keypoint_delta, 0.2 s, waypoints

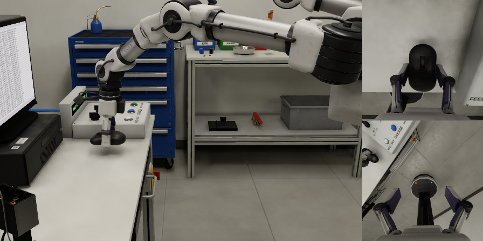R 63 116 1408, 0 100 0, 71 0 71, 96. L -228 464 1197, -8 100 0, 3 1 100, 60. Camera 625, 0 32 95, 100 0 0

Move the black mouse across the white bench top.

R500500500 L501521505498499493498500512
